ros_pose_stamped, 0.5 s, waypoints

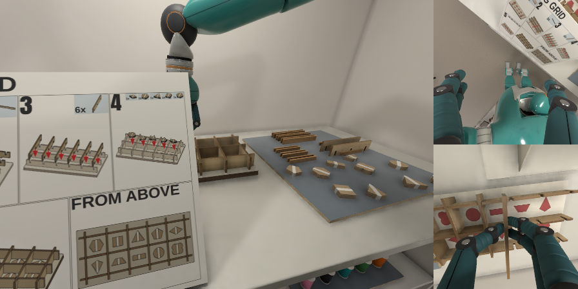R 503 -266 114, 6 8 -100, 60 79 10, 0, tips 0 -9 144, 12 8 146, -12 8 146. L 338 154 455, 0 0 -100, 0 -100 0, 126, tips 0 75 145, 12 -74 147, -12 -74 147. Base. Head -46 25. Camera 172 -66 264, 63 -65 -42, -72 -70 0
right_pose: {position: {x: 0.5027, y: -0.2665, z: 0.1138}, orientation: {x: 0.318, y: 0.947, z: 0.046, w: 0.014}}
right_gripper: {position: 0.0000}
right_thumb: {thumb_x: 0.0000, thumb_y: -0.0088, thumb_z: 0.1441}
right_index: {index_x: 0.0115, index_y: 0.0083, index_z: 0.1457}
right_middle: {middle_x: -0.0115, middle_y: 0.0080, middle_z: 0.1461}
left_pose: {position: {x: 0.3384, y: 0.1539, z: 0.4548}, orientation: {x: -1.000, y: 0.000, z: -0.001, w: 0.001}}
left_gripper: {position: 0.1261}
left_thumb: {thumb_x: 0.0000, thumb_y: 0.0751, thumb_z: 0.1454}
left_index: {index_x: 0.0115, index_y: -0.0741, index_z: 0.1465}
left_middle: {middle_x: -0.0115, middle_y: -0.0741, middle_z: 0.1465}
base: {forward: 0.0000, left: 0.0000, turn_left: 0.000}
head: {pan: -0.799, tilt: 0.438}

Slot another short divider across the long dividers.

right_pose: {position: {x: 0.5114, y: -0.2495, z: 0.1005}, orientation: {x: 0.294, y: 0.955, z: 0.046, w: 0.015}}
right_gripper: {position: 0.0010}
right_thumb: {thumb_x: 0.0000, thumb_y: 0.0121, thumb_z: 0.1323}
right_index: {index_x: 0.0115, index_y: -0.0087, index_z: 0.1367}
right_middle: {middle_x: -0.0115, middle_y: -0.0098, middle_z: 0.1376}
left_pose: {position: {x: 0.3378, y: 0.1538, z: 0.4548}, orientation: {x: -1.000, y: 0.000, z: 0.000, w: 0.000}}
base: {forward: 0.0005, left: -0.0001, turn_left: 0.000}
head: {pan: -0.797, tilt: 0.437}
